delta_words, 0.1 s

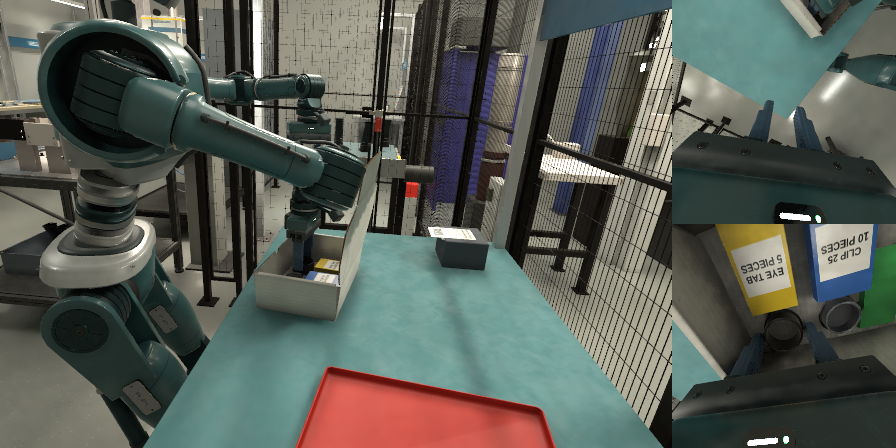R -58 411 887, -1 100 0, -27 0 -96, 58. L -65 226 1080, 0 100 -3, -96 -1 -27, 30. Base. Camera 442, 2 34 94, 100 -5 0

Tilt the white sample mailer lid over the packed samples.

R right 1 up 50 near 1 ccw 1 open 6 L right 27 up 42 near 13 tipnear 3 B500500500
